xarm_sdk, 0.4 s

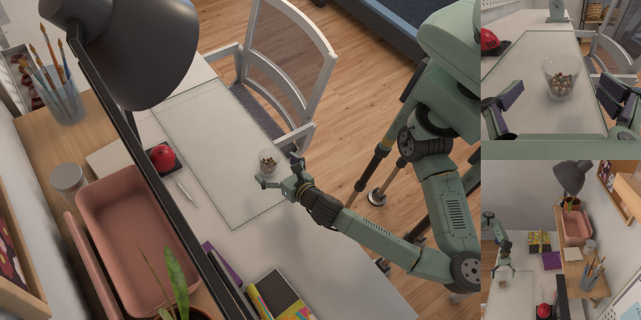R 570 -222 60, 0 -93 -38, -100 0 0, 120. Camera 1037 247 1086, -32 -44 -84, -84 54 3
arm.set_servo_cartesian([570.0, -221.7, 59.8, -179.8, -67.8, -90.5])
arm.set_gripper_position(850)

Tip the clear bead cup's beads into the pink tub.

arm.set_servo_cartesian([569.2, -251.7, 41.3, -179.7, -67.7, -90.4])
arm.set_gripper_position(680)
